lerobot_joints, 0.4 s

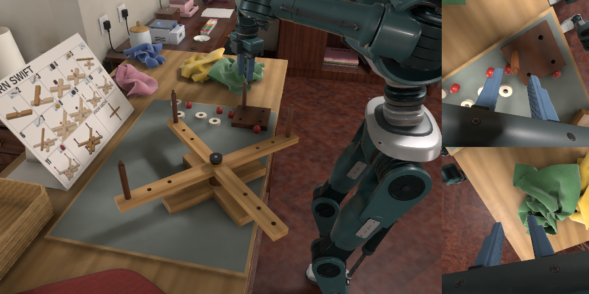R joints 88 67 -79 110 92 -98 147, 422 -319 249, 0 0 -100, 97 -24 0, 34. L joints 99 -9 -111 74 -75 72 -56, 421 -117 157, 0 0 -100, -70 71 0, 36. Torso joints 480. Base. Camera 272 927 645, 17 -79 -59, -98 -21 0
{"right_j1.pos": 87.6, "right_j2.pos": 66.8, "right_j3.pos": -79.1, "right_j4.pos": 109.7, "right_j5.pos": 91.8, "right_j6.pos": -98.3, "right_j7.pos": 146.7, "right_grip.pos": 31, "left_j1.pos": 99.0, "left_j2.pos": -9.3, "left_j3.pos": -110.7, "left_j4.pos": 74.4, "left_j5.pos": -74.6, "left_j6.pos": 71.6, "left_j7.pos": -55.8, "left_grip.pos": 32, "t1.pos": 479.5, "forward.pos": 0.0, "left.pos": 0.0, "turn_left.pos": 0.0}

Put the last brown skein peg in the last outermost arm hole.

{"right_j1.pos": 87.6, "right_j2.pos": 66.9, "right_j3.pos": -79.1, "right_j4.pos": 109.7, "right_j5.pos": 91.8, "right_j6.pos": -98.4, "right_j7.pos": 146.8, "right_grip.pos": 31, "left_j1.pos": 95.9, "left_j2.pos": -10.2, "left_j3.pos": -112.8, "left_j4.pos": 72.9, "left_j5.pos": -76.6, "left_j6.pos": 69.3, "left_j7.pos": -55.9, "left_grip.pos": 32, "t1.pos": 479.5, "forward.pos": 0.0, "left.pos": 0.0, "turn_left.pos": 0.0}
